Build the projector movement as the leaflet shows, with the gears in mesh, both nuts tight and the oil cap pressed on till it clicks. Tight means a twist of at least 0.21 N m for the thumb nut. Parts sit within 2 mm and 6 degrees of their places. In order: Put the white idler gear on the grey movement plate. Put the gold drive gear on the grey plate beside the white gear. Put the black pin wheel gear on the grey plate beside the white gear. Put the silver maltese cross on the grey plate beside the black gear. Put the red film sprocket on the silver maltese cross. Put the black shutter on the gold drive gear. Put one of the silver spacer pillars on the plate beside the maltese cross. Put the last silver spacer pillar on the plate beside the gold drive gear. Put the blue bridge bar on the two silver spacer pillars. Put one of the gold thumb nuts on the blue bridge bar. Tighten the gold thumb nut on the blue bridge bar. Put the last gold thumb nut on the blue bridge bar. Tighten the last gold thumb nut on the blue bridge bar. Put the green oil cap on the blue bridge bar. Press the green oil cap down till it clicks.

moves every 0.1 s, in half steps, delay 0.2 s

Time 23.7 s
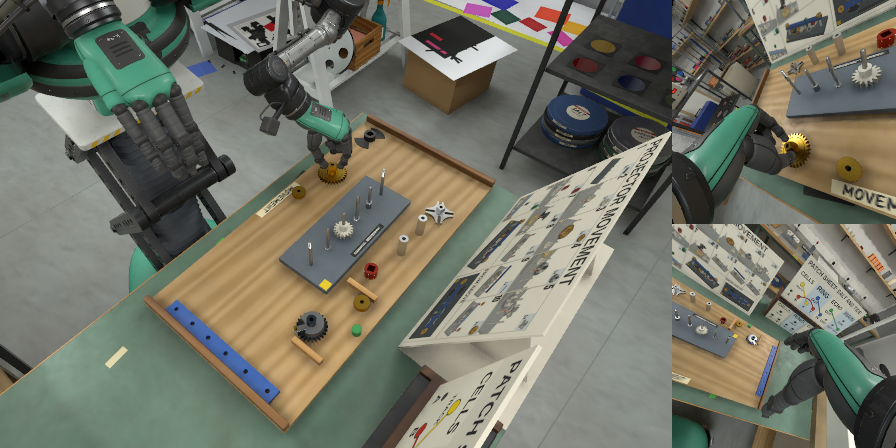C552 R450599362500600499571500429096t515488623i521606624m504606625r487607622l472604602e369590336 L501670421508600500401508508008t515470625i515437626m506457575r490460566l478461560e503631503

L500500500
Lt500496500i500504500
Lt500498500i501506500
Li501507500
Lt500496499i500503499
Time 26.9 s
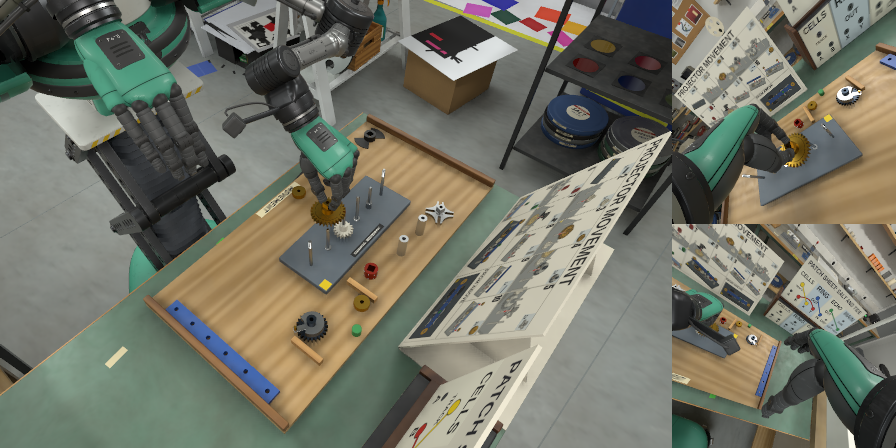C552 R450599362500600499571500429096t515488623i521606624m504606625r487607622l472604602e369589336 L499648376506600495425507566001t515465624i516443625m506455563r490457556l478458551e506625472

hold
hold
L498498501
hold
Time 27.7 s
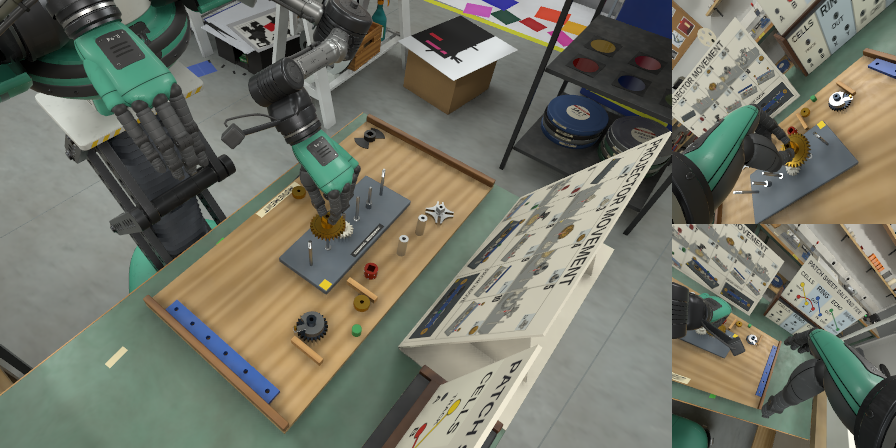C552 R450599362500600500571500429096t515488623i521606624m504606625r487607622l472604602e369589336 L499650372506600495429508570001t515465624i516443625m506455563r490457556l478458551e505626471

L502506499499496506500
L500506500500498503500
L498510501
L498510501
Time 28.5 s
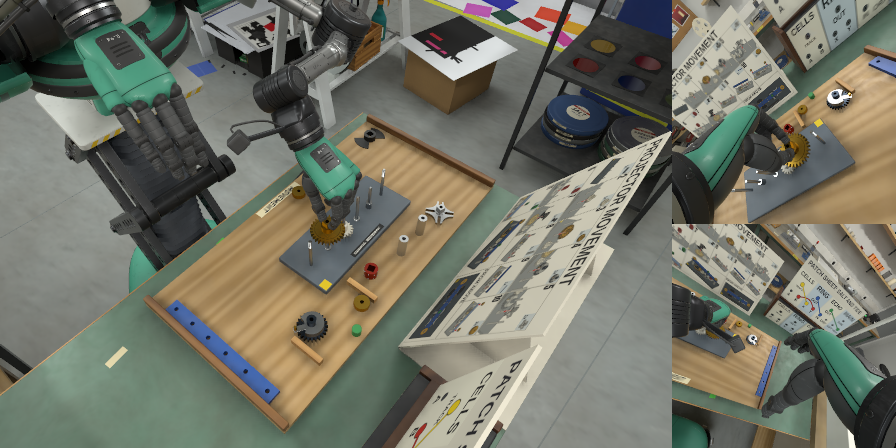C552 R450599362500600499571500429096t515488623i521606624m504606625r487607622l472604602e369589336 L499654372502600495427505568001t515465624i516443625m506455563r490457556l478458551e505627471

L498514501
L498532501
L500540503
L500538500e498508507
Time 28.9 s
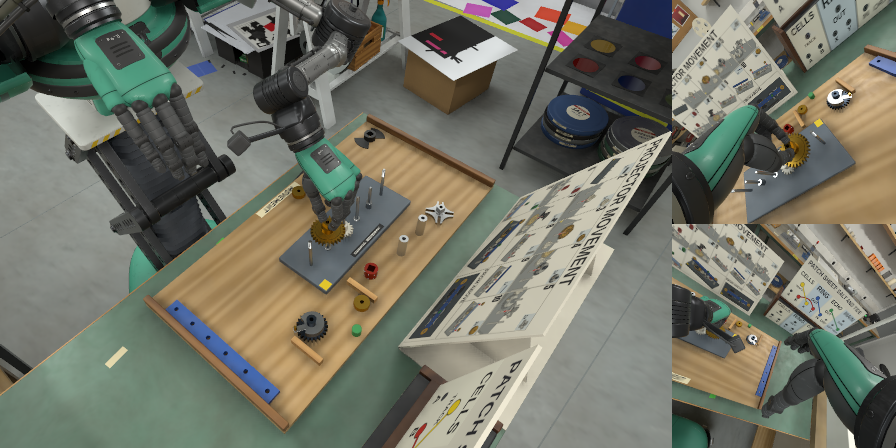C552 R450599362500600499571500429096t515488623i521606624m504606625r487607622l472604602e369589336 L499655372502600495427505568001t515465624i516443625m506455563r490457556l478458551e504628471

L500528500
L500518500
L498514501
L498512501
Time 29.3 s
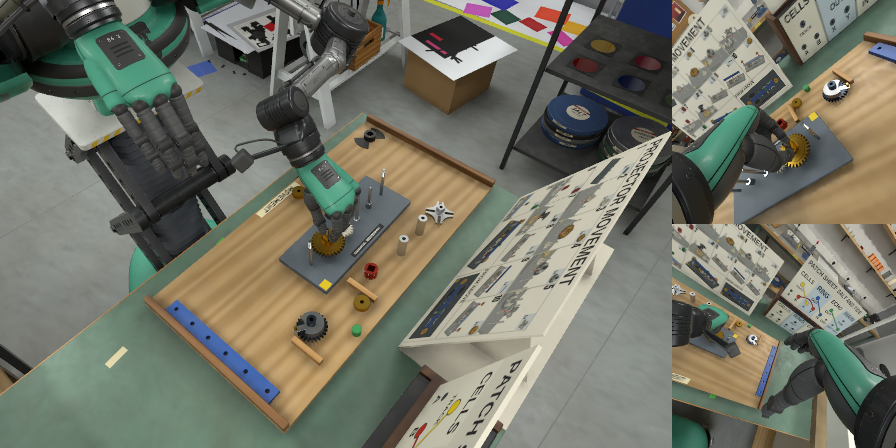C552 R450599362500600499571500429096t515488623i521606624m504606625r487607622l472604602e369590336 L499663372502600495427505568001t515465624i516443625m506455563r490457556l478458551e504630473

hold
hold
Lt501491497i501508497
L500500500t500497499i500503499
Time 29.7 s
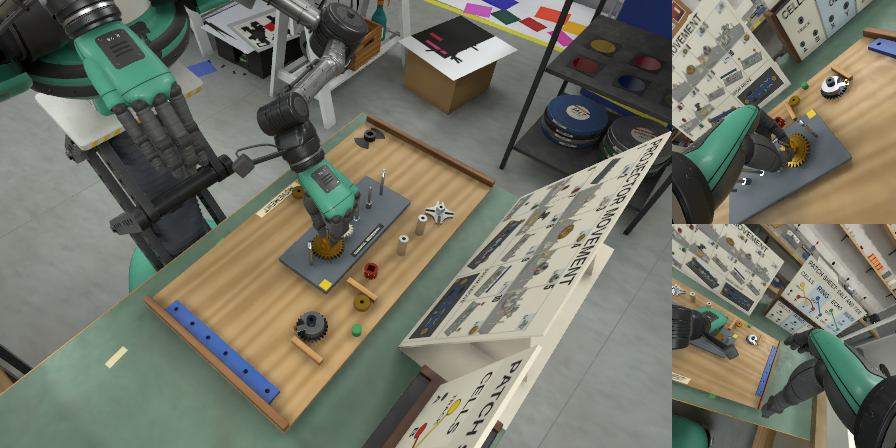C552 R450599362500600499571500429096t515488623i521606624m504606625r487607622l472604602e369590336 L499665372502600495427505568001t515465624i516443626m506455563r490457556l478458551e503631473

L500498500t500501500i500499500
Lt500502500i500499500
L500496500t500502500i500498500
L500494500t500502500i500498500
L500486500t500503500i499497500
L499476498i499497500m500500502r500501502l500501501
L498464491m500499504r500501504l501503503
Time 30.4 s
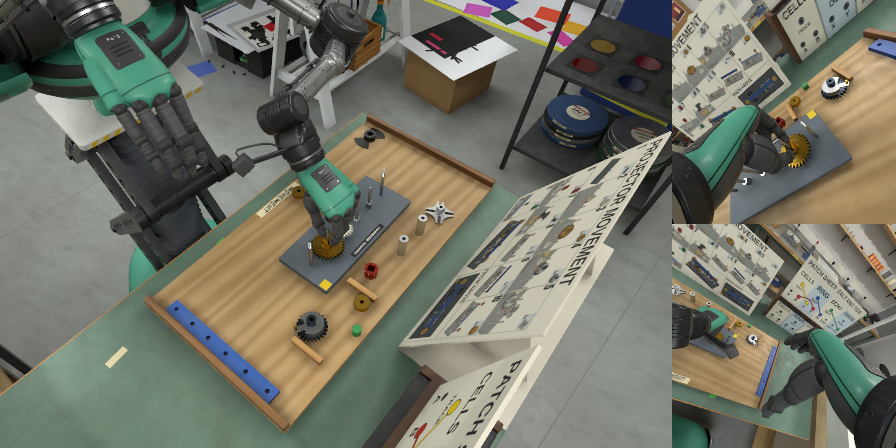C552 R450599362500600499571500429096t515488623i521606624m504606625r487607622l472604602e369590336 L499664372502600495427505568005t514468624i516440626m506455563r490457556l478458551e503631473

L496460483m500500505l500501504
L495468478t501500500i500499500m500501508r500501506l501501503
L495478478r500501505l500499504
L497490487m500500503r500501505l501501504
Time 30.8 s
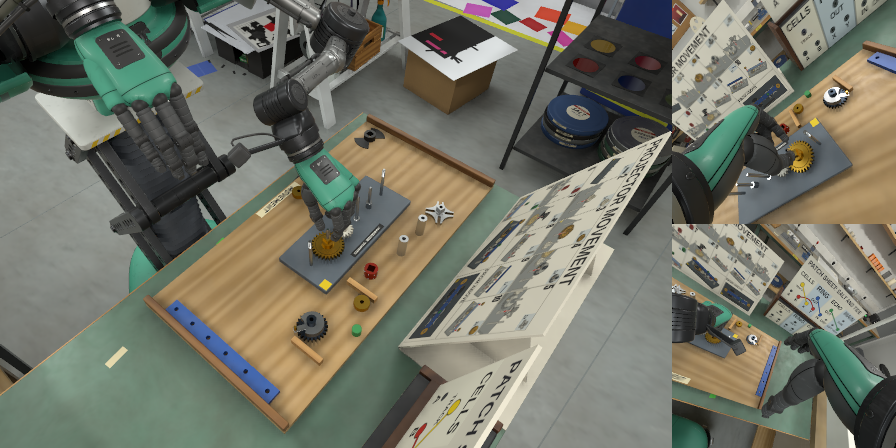C552 R450599362500600499571500429096t515488623i521606624m504606625r487607622l472604602e369590336 L498657370502600495427505568009t514470624i515437626m506455567r490458560l478460554e504629470

Lm500500502r500500502l501501504
L500500500r500500502
hold
Lm500500501
Lt499504501i499494501
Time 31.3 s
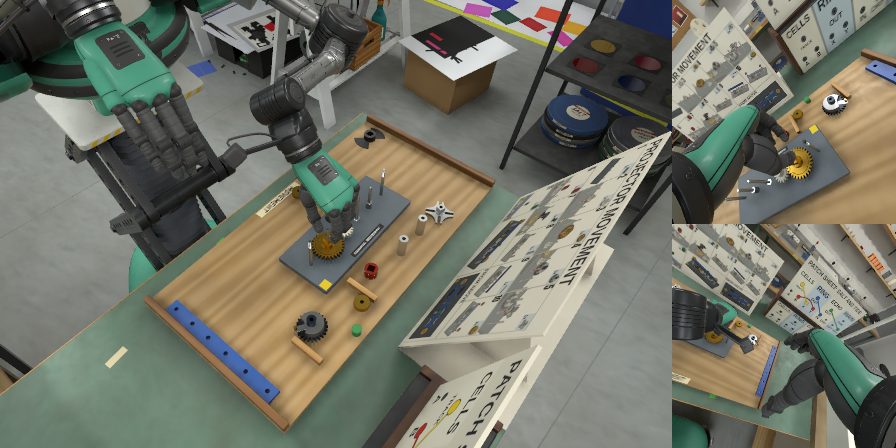C552 R450599362500600499571500429096t515488623i521606624m504606625r487607622l472604602e369590336 L498655367502600495427505568008t515470624i515437626m507456573r490459566l479461559e503628467

Lt500517502i499480502
Lt500530501i499470500
Lt501533499i500469498
Lt500527497i501476496
hold
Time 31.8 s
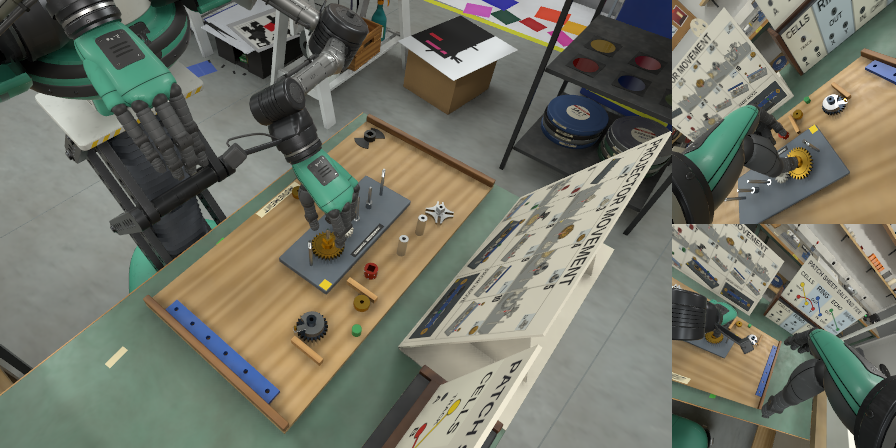C552 R450599362500600499571500429096t515488623i521606624m504606625r487607622l472604602e369590336 L498655367502600495427505568033t515485626i514418628m507456574r490460566l479461559e503628467

hold
hold
L500492500t500494501i500503501
L499484498t500488501i500508502
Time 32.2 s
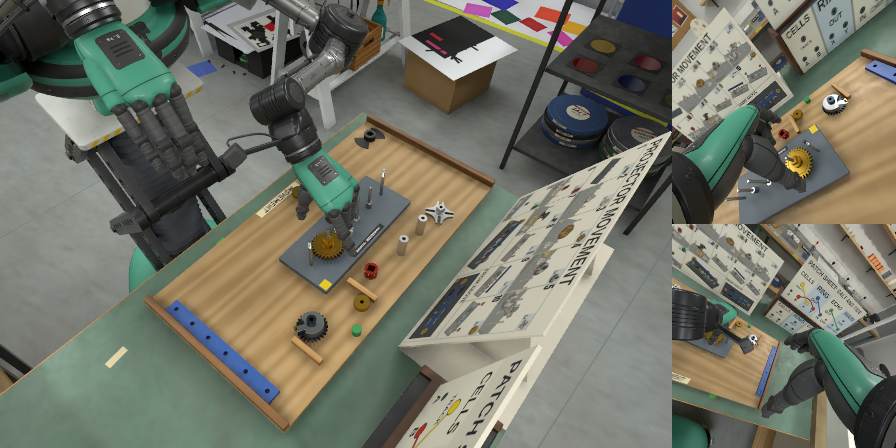C552 R450599362500600499571500429096t515488623i521606624m504606625r487607622l472604602e369590336 L498655367502600495427505568071t515511623i515395624m507456574r490460566l479461559e503628467

L499480493500506500500t500485500i500511502
L499484486500512500500t500488495i500512500
L498488476500520500500t500489489i500511494
L495494465500528500500t501488484i500510490
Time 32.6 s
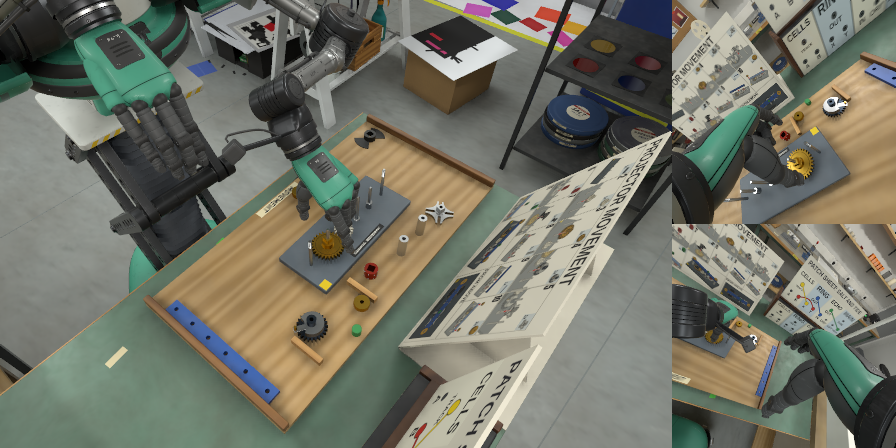C552 R450599362500600499571500429096t515488623i521606624m504606625r487607622l472604602e369590336 L498653367502600495428505569056t515500624i515402626m507456574r490460566l479461559e503627466

L494500458500534500500t501490487i501511483e499488483
L492506452500538500500t501489492i501510487e498488481
L492508450499538498500t501490497i501510492
L493510451499540498500t500494499i501510498
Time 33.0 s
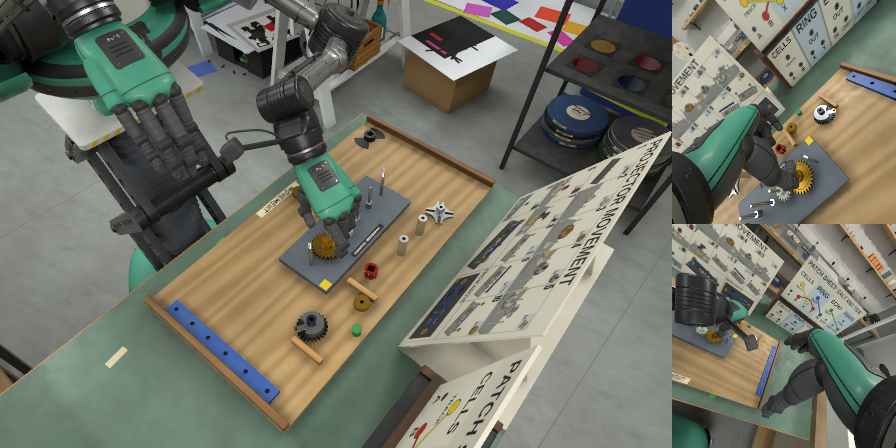C552 R450599362500600499571500429096t515488623i521606624m504606625r487607622l472604602e369590336 L497652360501600495443505582032t516485609i516418615m507456574r490460566l479461559e503625463

L493512451499540498500t500498500i500505500
L495514453499540498500i501505500
L493518451500540500500i500503500
L492522452500538500500t500499500
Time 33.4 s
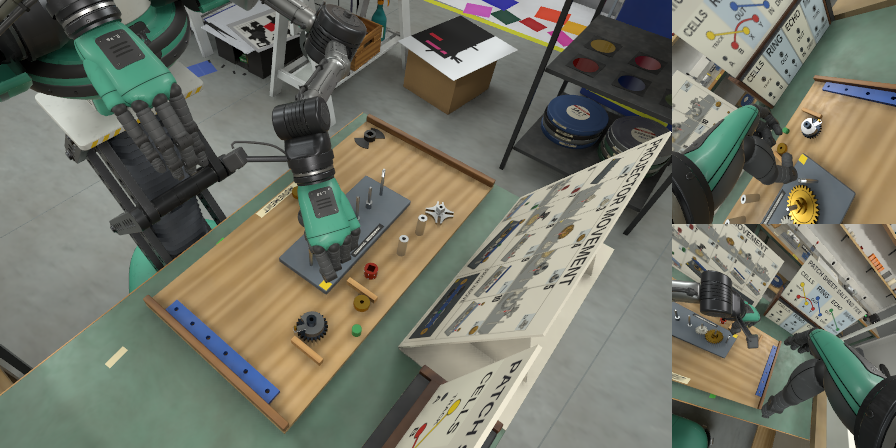C552 R450599362500600499571500429096t515488623i521606624m504606625r487607622l472604602e369589336 L496654349500600495468505595018t517476606i517430607m507456574r490460566l479461559e501623457

L492526455499536498500t501496499
L493532459499532498500t500497499i500503499r500500499
L496536470497524500500t500499500i500501500r500501500
L498536481497516500500t500499500i500502500
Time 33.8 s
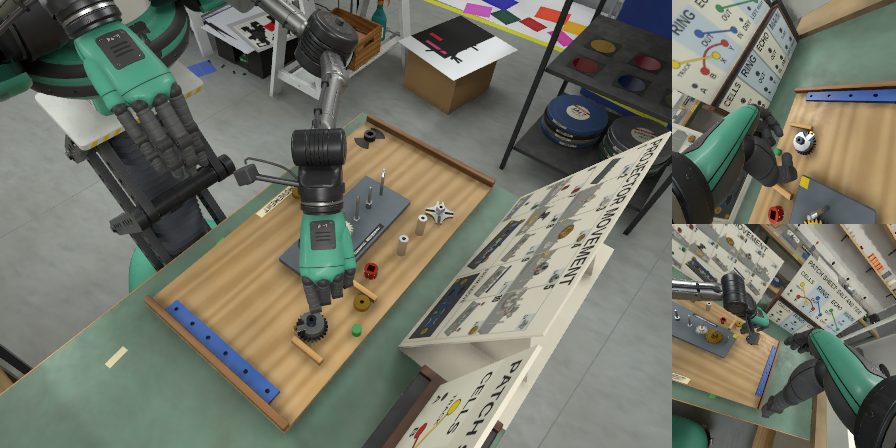C552 R450599362500600499571500429096t515488623i521606624m504606625r487607622l472604602e369589336 L494659339500600496495504600016t517475606i517433607m507456574r490460566l479461559e497623449

L499522493t501496499i501504499m500501498r500500498l500499498
L500508500t501499500i500499500m500500501r500499500l500499500
L500500500500500500500l500500501
L500500500r500500501
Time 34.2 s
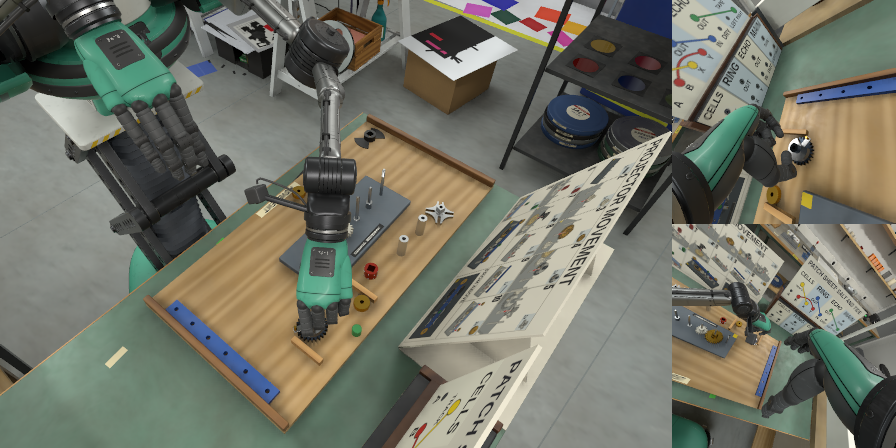C552 R450599362500600499571500429096t515488623i521606624m504606625r487607622l472604602e369589336 L493665335499600495508505600011t517473606i518436607m507456573r490460566l479461559e493624445

hold
hold
hold
L497512500
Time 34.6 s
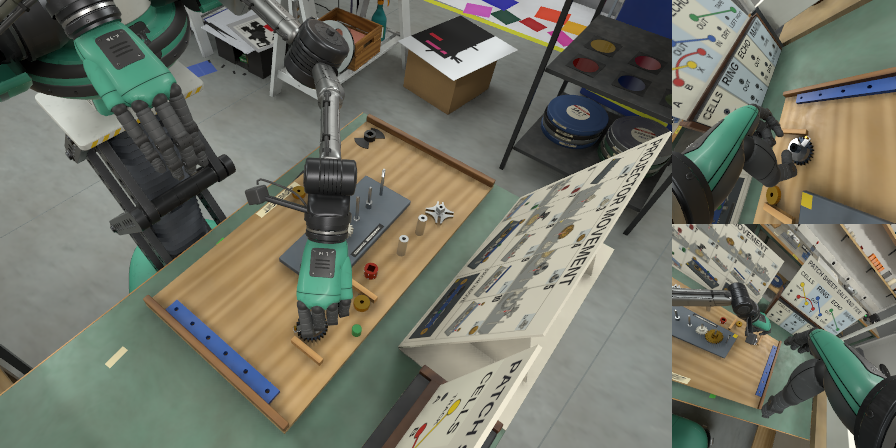C552 R450599362500600499571500429096t515488623i521606624m504606625r487607622l472604602e369589336 L493665335499600495508505600012t518472606i518434607m507456575r490460566l479461560e493624444

L497526500
L497534500
L500532500
L500524500
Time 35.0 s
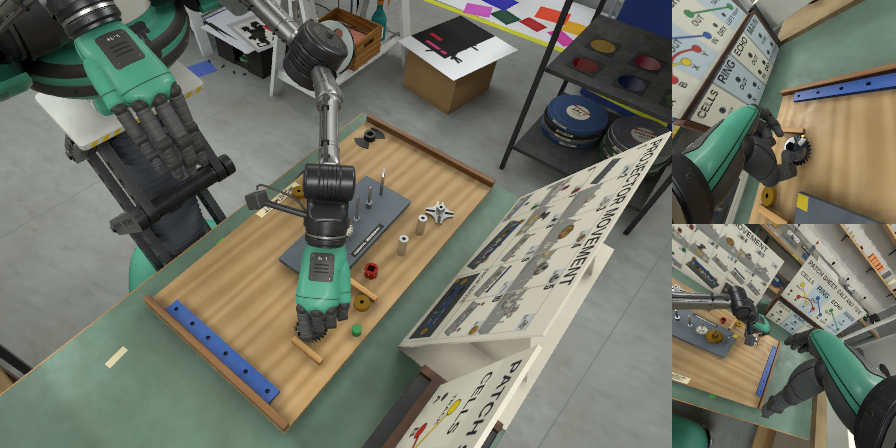C552 R450599362500600499571500429096t515488623i521606624m504606625r487607622l472604602e369589336 L493669335499600495508505600012t518472606i518434607m507456575r490460566l479461560e492625444

L500518500
hold
hold
L498500501
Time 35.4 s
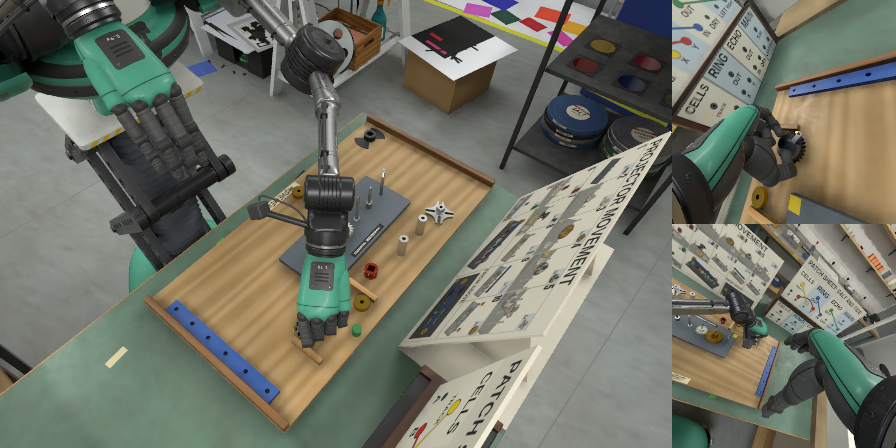C552 R450599362500600499571500429096t515488623i521606624m504606625r487607622l472604602e369589336 L493674334499600495508505600012t518472606i518434607m507456575r490460566l479461560e491627444

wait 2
Lt500498500i500502500
Lt499495500i500504500
Lt500496500
Lt500497500i501504500
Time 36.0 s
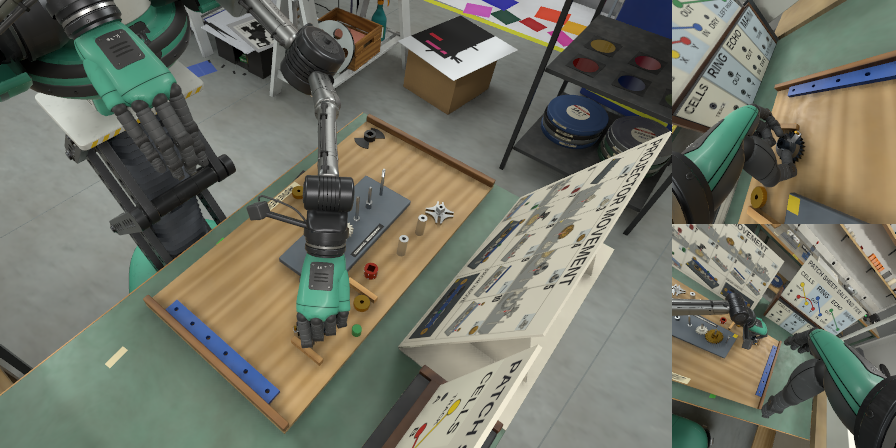C552 R450599362500600499571500429096t515488623i521606624m504606625r487607622l472604602e369589336 L493674334499600495508505600012t518472606i518434607m507456575r490460566l479461560e491627444

Lt500498500i500504500
Li500504500
Lt500503500i500504500
Lt500502500i500500501
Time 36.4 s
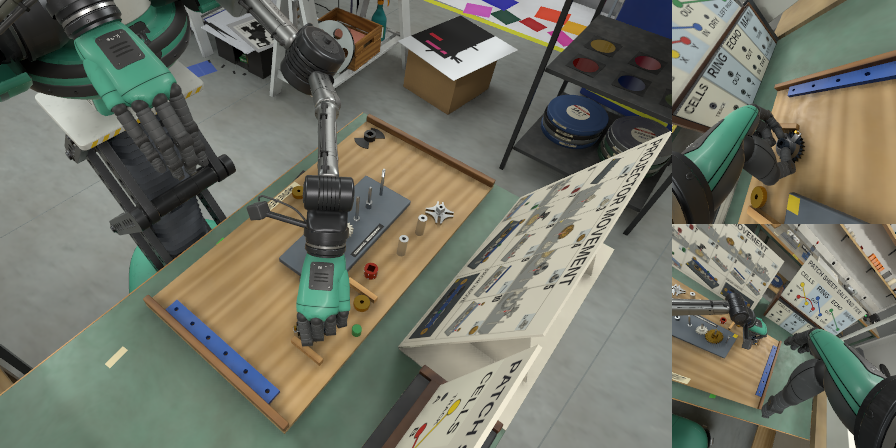C552 R450599362500600499571500429096t515488623i521606624m504606625r487607622l472604602e369589336 L493674335499600495508505600005t517468606i518439607m507456575r490460566l479461560e491627444

Lt500498499i500502499m500501499r500500499l500500499
Lt501494498i501504497m500500497r500500497l501500497
Lt501493498i501506497
Lm500500497r500500497l501499497
Lt500494498i501507497m500500497r500500497l501500497
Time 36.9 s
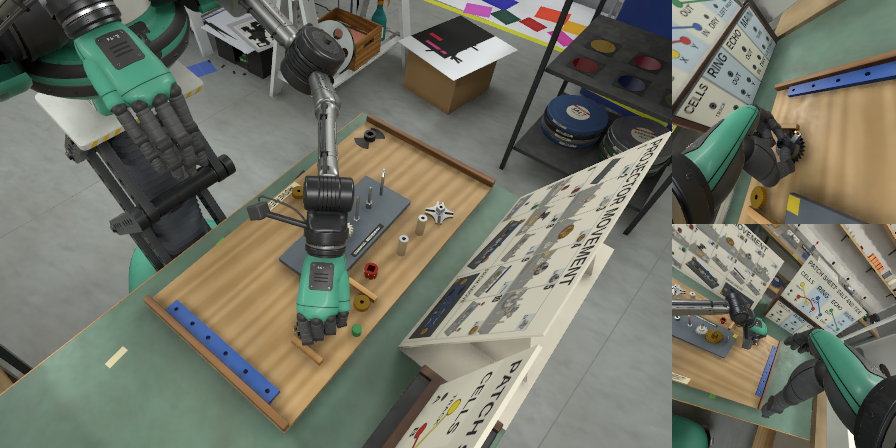C552 R450599362500600499571500429096t515488623i521606624m504606625r487607622l472604602e369589336 L493674334499600495508505600003t518467606i518441607m507456573r490460564l479461558e491627444

Lm500500497
Lm500500497r500500497l500500498
Lt501494497m500500497r500500497l500500498
L500494500
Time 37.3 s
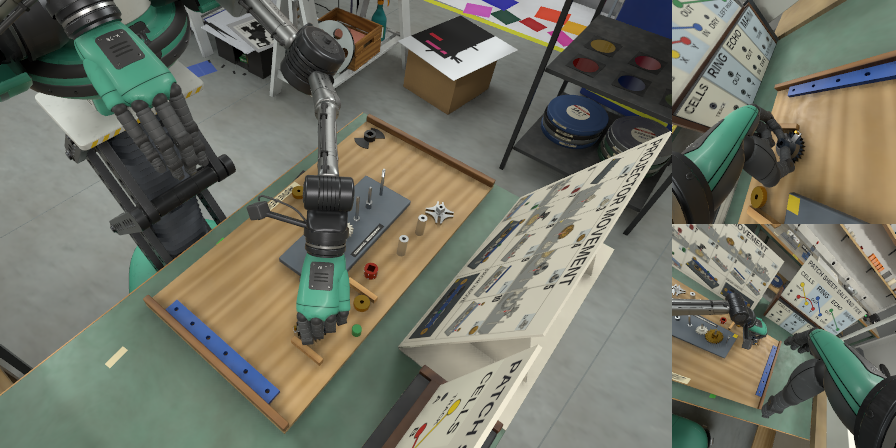C552 R450599362500600499571500429096t515488623i521606624m504606625r487607622l472604602e369589336 L493674335499600495508505600003t517467606i518441608m507456569r490460561l480461555e491627444

L500486500m500500497r500499497l500499498
L500474500500498500500
L501462504500494500500m500500497
L505446519500482500500e527482520
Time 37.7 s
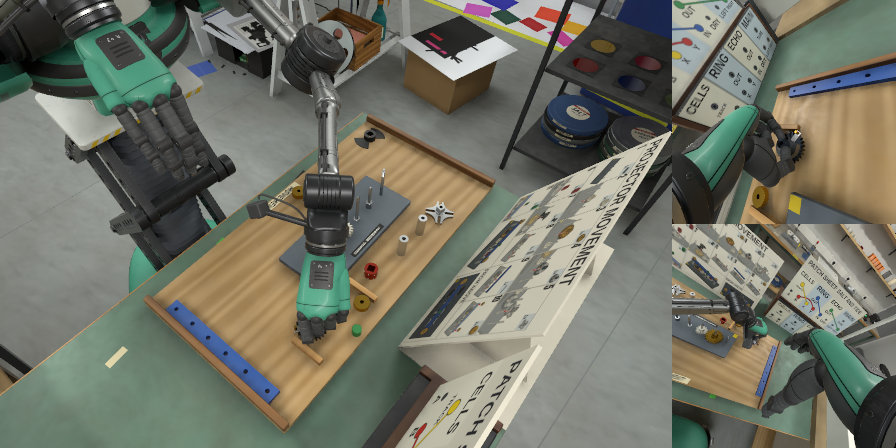C552 R450599362500600500571500429096t515488623i521606624m504606625r487607622l472604602e369590336 L493672334499600495508505600003t518467606i518441608m507456566r490459558l479460552e491627445

L512434534500466500500m500499498r499499499l500499499
L516436551500448500500
L518448563500436500500
L519460567502428499500r500498499l500499500
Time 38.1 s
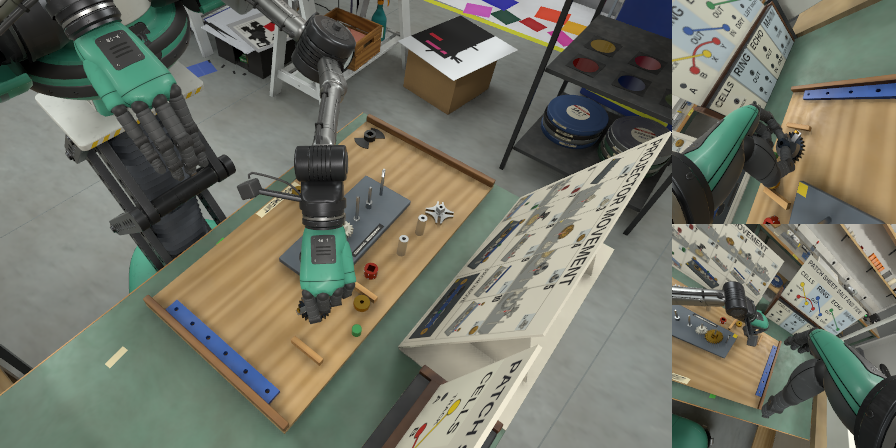C552 R450599362500600500571500429096t515488623i521606624m504606625r487607622l472604602e369590336 L495661339500600495490505599003t518467606i518441608m507455563r490459557l478459551e496624449

L522470567503426500500
L522478567501426502500
L522482567501426502500
L523482566503426500500e503496503
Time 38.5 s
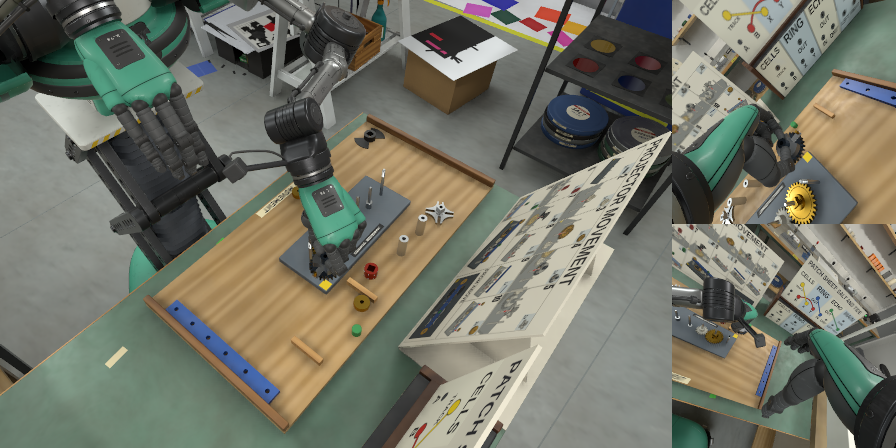C552 R450599362500600500571500429096t515488623i521606624m504606625r487607622l472604602e369590336 L499654353502600495443505582003t518467606i518441608m507455563r490457556l478458551e501624457

L523484566503426500500e500496497
L522486567503426500500e498500494
L522488567503428500500e495504494
L521490563504430499500e506478495
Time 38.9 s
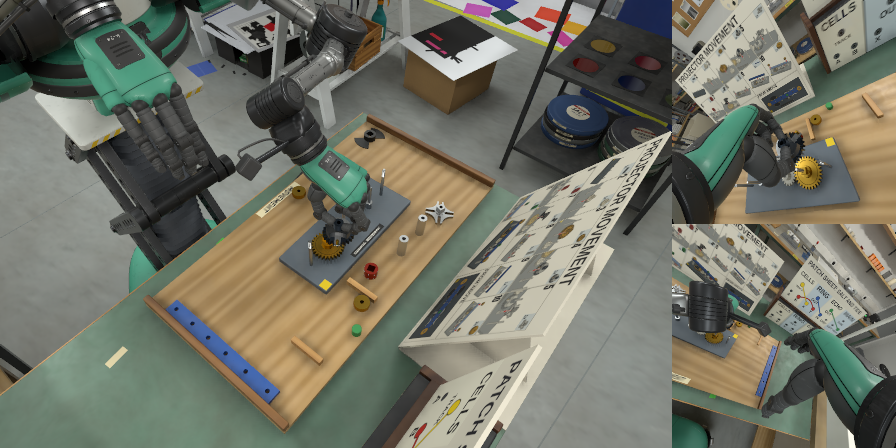C552 R450599362500600500571500429096t515488623i521606624m504606625r487607622l472604602e369589336 L504650367503600497409505541003t518467606i518441608m507455563r490457556l478458551e502624459

L518494560503432500500e530416499
L520498559503434500500e538378505
L523502559503436500500e526388507
L519510549503450500500e511430501
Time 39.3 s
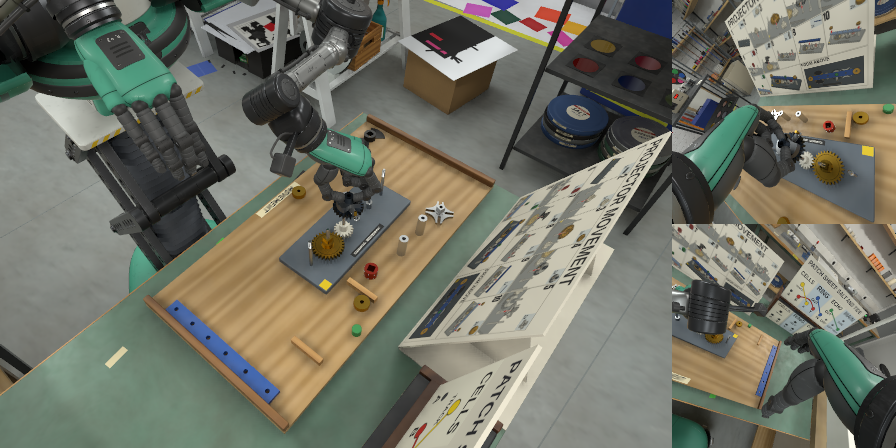C552 R450599362500600500571500429096t515488623i521606624m504606625r487607622l472604602e369590336 L508649380505600499400505493003t518467606i518441608m507455563r490457556l478458551e504618459

L514520533504466502500e503470500
L506518516503482503500e499492496
L502506506501492502500
hold
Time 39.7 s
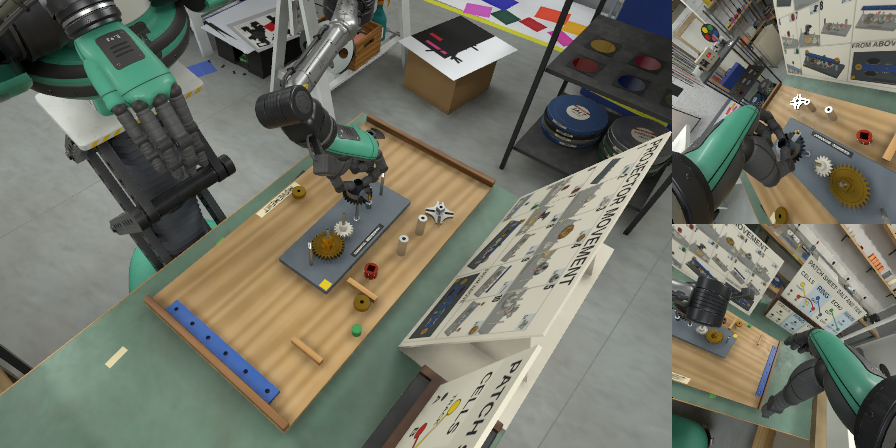C552 R450599362500600499571500429096t515488623i521606624m504606625r487607622l472604602e369590336 L512652389504600502407505462003t518467606i518441608m507455563r490457556l478458551e508602461

hold
hold
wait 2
L499504498502504499500
L499508498502508496500e500488497
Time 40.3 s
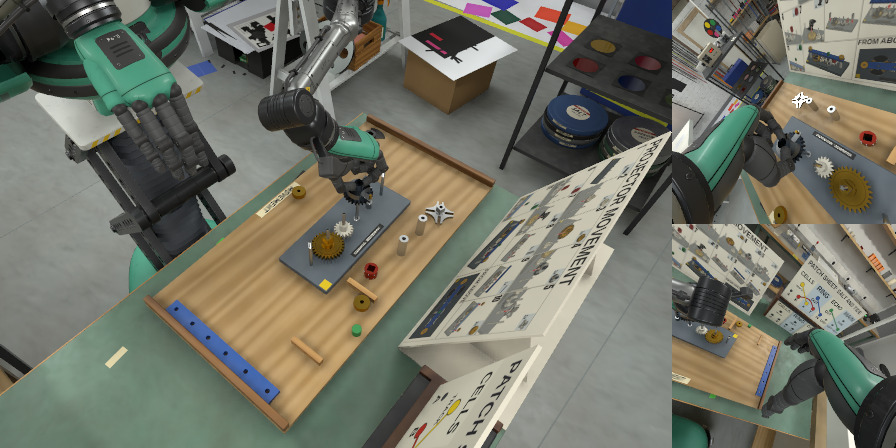C552 R450599362500600499571500429096t515488623i521606624m504606625r487607622l472604602e369590336 L512653389504600502408504461003t518467606i518441608m507455563r490457556l478458551e508602460

L497508500502508496500e500484497
L498506501t499494497e500486497
L500508500e500490500
L500510500e498492494
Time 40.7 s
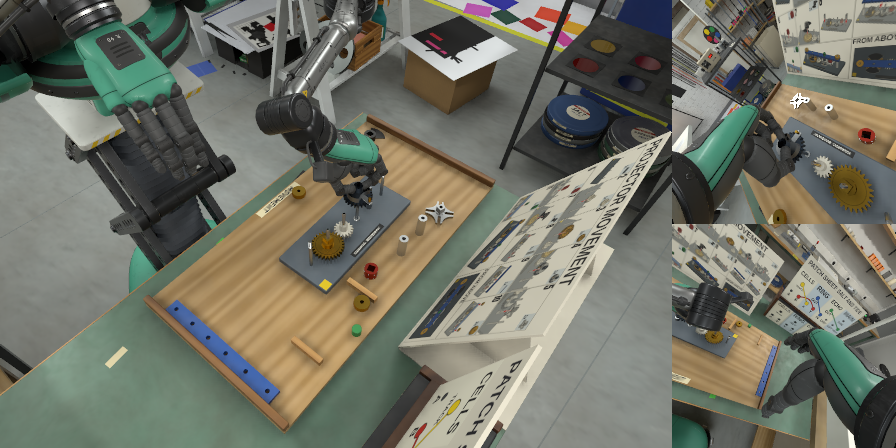C552 R450599362500600500571500429096t515488623i521606624m504606625r487607622l472604602e369590336 L512654389506600503407507464003t518467606i518441608m507455563r490457556l478458551e508600460

Le499494498
hold
hold
hold
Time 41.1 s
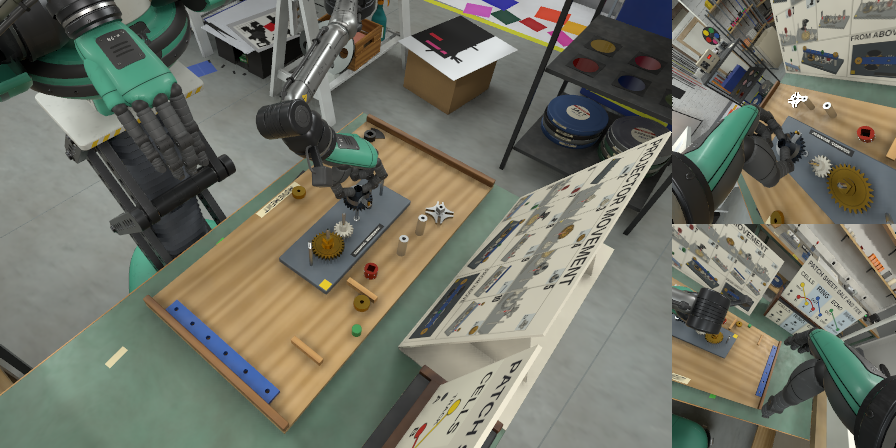C552 R450599362500600500571500429096t515488623i521606624m504606625r487607622l472604602e369589336 L512656389506600503407507465003t517467606i518441608m507455563r490457556l478458551e508599460

hold
hold
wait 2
L498514501500498500500e499496496
L498532501500496500500e497492490
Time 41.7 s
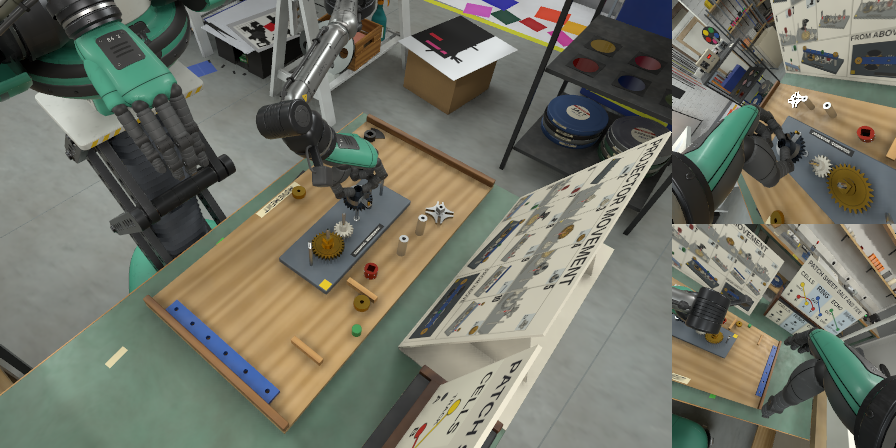C552 R450599362500600500571500429096t515488623i521606624m504606625r487607622l472604602e369589336 L512656389506600503407507465003t517467606i518441608m507455563r490457556l478458551e508599460

L498542501500494500500e495492488
L497540500e494494487
L497532500500496500500e495500491
L498522501e496504493
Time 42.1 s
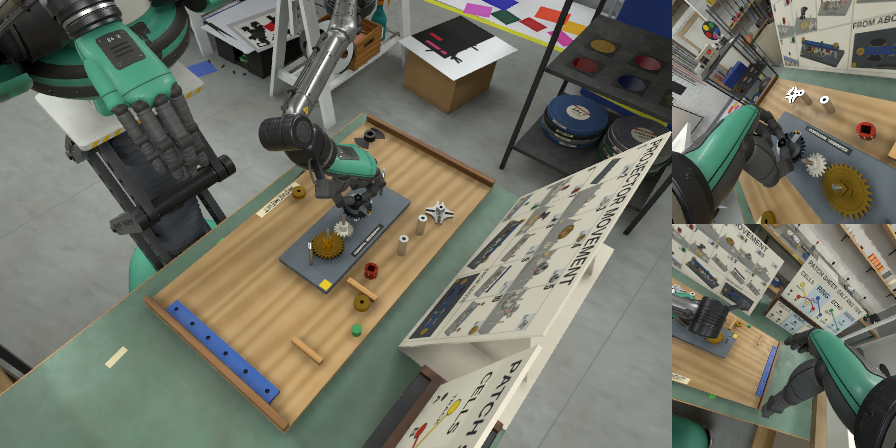C552 R450599362500600499571500429096t515488623i521606624m504606625r487607622l472604602e369590336 L512663389506600503408507462003t517466606i518441608m507455563r490457556l478458551e507598458

L498516501
L498514501
L498508501
hold
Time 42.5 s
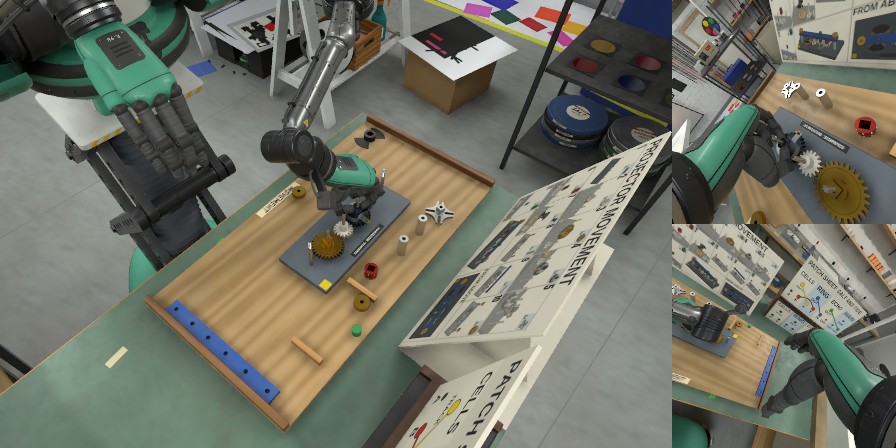C552 R450599362500600499571500429096t515488623i521606624m504606625r487607622l472604602e369589336 L512668389506600503408507461003t517466606i518441608m507455562r490457556l478458551e506598456

hold
Lt501497498i501504498
Lt499500500i500501500
L498498501t500501500i500499500
L498496501t500502501i500498500
Lt500503501i500498500
L500492500t500503500i500498499
L500478500t500505500i499494499m500501504r500502504l501502502
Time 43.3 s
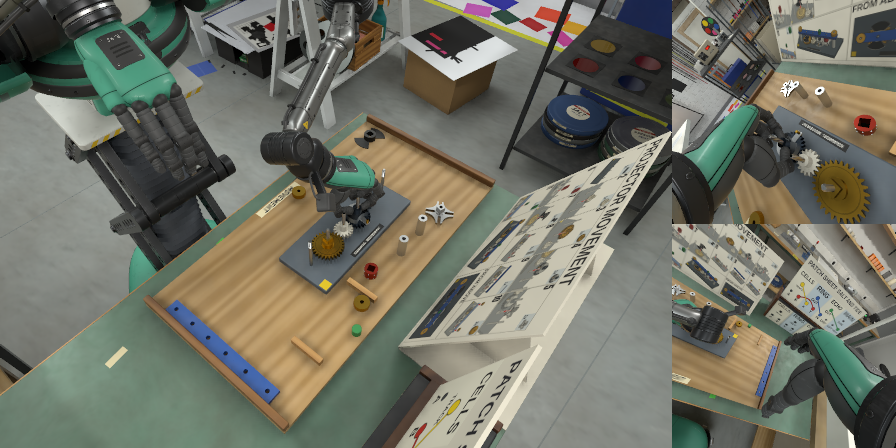C552 R450599362500600500571500429096t515488623i521606624m504606625r487607622l472604602e369590336 L511669389506600503408507461005t517467606i518439609m507455562r490457556l478458551e506599456

L503460500t500503500i499495500m500501506l500501503
L508440501t500502500i499497500m500500506r500502507l501502506e505464512
L515430503m500500506r500500504l500501504e503444513
L522440505m499500506r500500504e502452512
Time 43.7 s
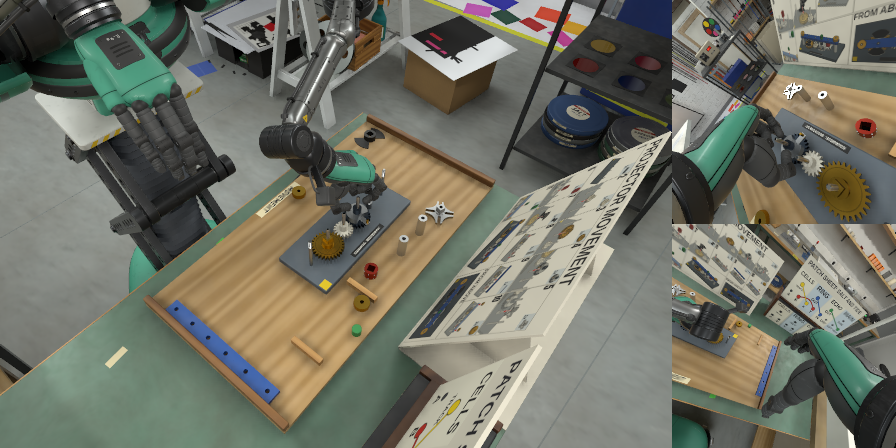C552 R450599362500600500571500429096t515488623i521606624m504606625r487607622l472604602e369589336 L512664389506600503408507461012t517472607i517434608m507456566r490458559l478459553e507597457

L524458504r500500502l500500502e502472512
L518480503r500500502
Lm500500501r500500502
Ll501500501
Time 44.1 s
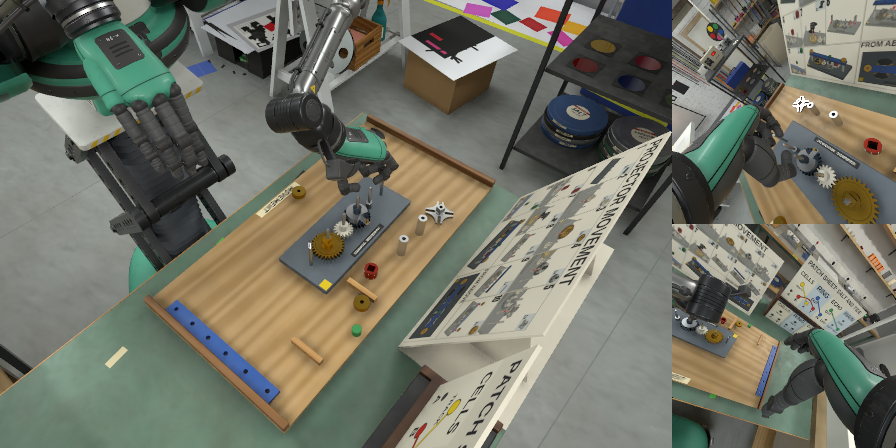C552 R450599362500600499571500429096t515488623i521606624m504606625r487607622l472604602e369590336 L516653390506600503408507461012t517473606i517433608m506456573r490459564l478460557e507588460

Lr500501501
hold
Lt501503504i499496506
Lt501513514i498485515
Lt502526517i497471516l500500501
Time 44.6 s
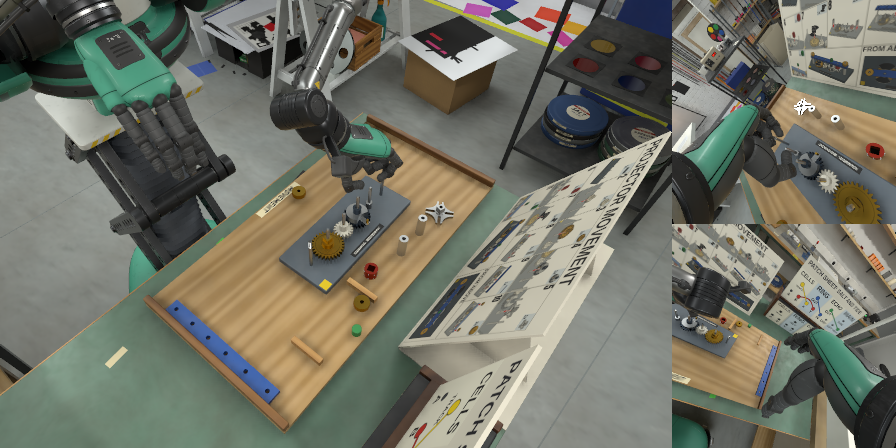C552 R450599362500600500571500429096t515488623i521606624m504606625r487607622l472604602e369589336 L517652390506600503408507461013t517473606i517433608m506456574r490460566l479460559e507588460

Lt499531512i499468508
Lt500526504
Lt498514500i501490499
Lt498507499
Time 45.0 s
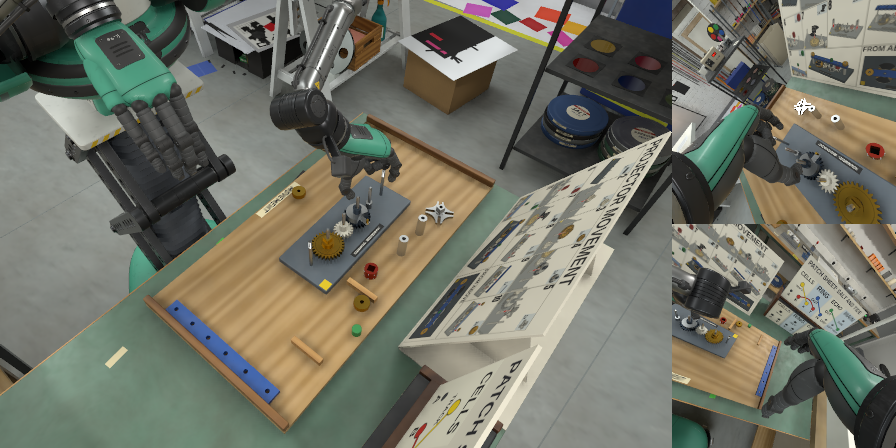C552 R450599362500600499571500429096t515488623i521606624m504606625r487607622l472604602e369589336 L517652390506600503408507461051t518497624i514404625m506456574r490460566l479460559e507588460

hold
hold
Lt499500500
L510500502t499493502i500511502
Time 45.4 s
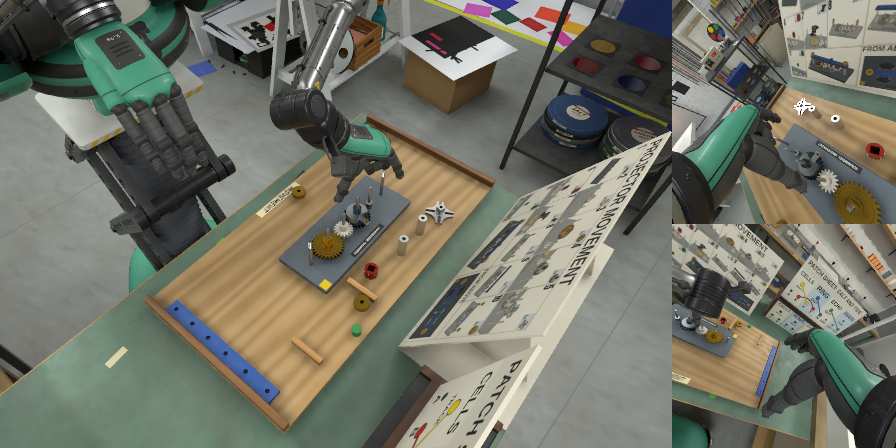C552 R450599362500600499571500429096t515488623i521606624m504606625r487607622l472604602e369589336 L517652390506600503408507461072t516512623i515394624m506456574r490460566l479460560e507588460

L529504504500496500500t500488502i500517502
L552512506500492500500t500488501i500516501
L571516511500490500500t500490500i500512500
L585518513500488500500t500492499i500511500
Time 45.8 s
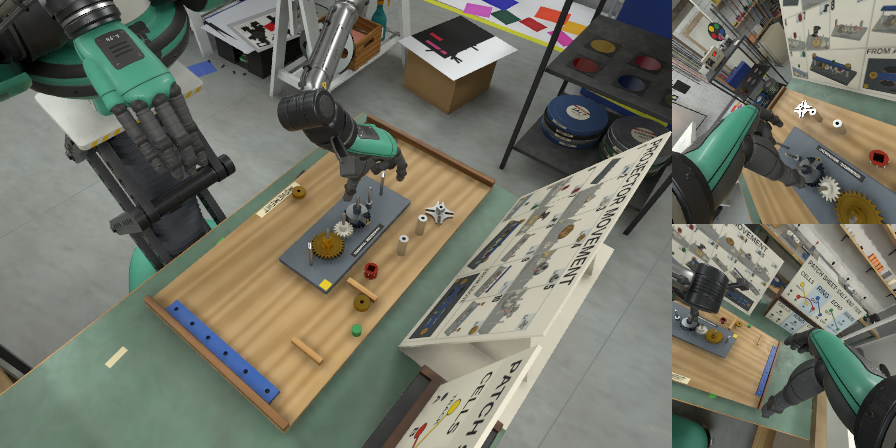C552 R450599362500600499571500429096t515488623i521606624m504606625r487607622l472604602e369589336 L521652391506600503409507459056t515504625i515408626m506456574r490460566l479460560e508588461

L595522515499486498500t500490500i500512500
L592524515499486498500t500489500i500512500e500512497
L585526513499488498500t500489500i500512500
L567526509499492498500t500490500i500512500
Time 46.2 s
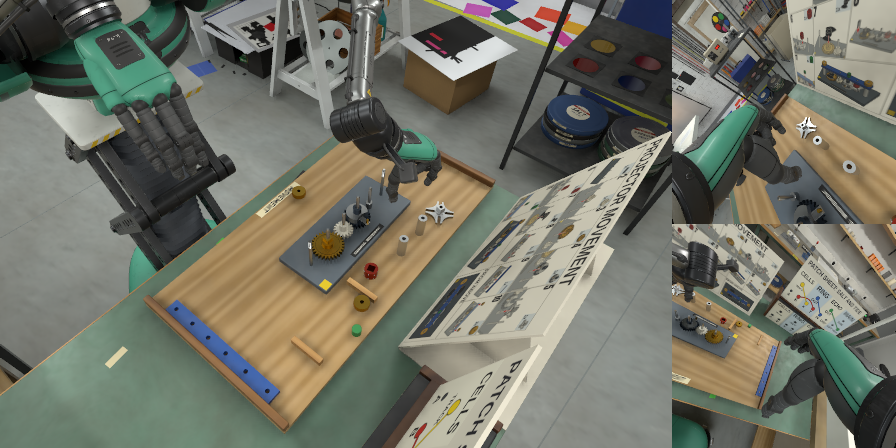C552 R450599362500600499571500429096t515488623i521606624m504606625r487607622l472604602e369589336 L539657393505600504413507451037t515492625i515422626m506456574r490460566l479460560e509591462

L545526507499494498500t500491500i500506500
L525518502t500490500i500505500
Lt500490500
Lt501495499i501509498m500500499l500500499
